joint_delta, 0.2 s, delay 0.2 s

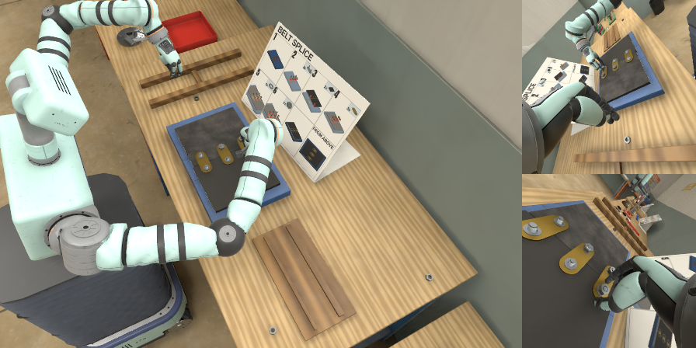R joints 86 40 -51 76 124 -88 -12, 586 -37 910, 0 -1 -100, 5 100 -1, 19, tips 13 17 104, 13 61 106, 5 37 62. L joints 71 95 -40 112 144 -79 -6, 471 270 1004, -1 1 -100, -42 91 1, 0, tips 11 -47 100, 16 -33 102, 4 -37 103. Torso joints 158. Base. Camera 290 -717 1887, 25 50 -83, 90 -44 0

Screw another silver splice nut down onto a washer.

R588354500186774122179501t500500500i500500500m500500500 L500501500501501501500500t503497498i500502499m500500499 B500500500
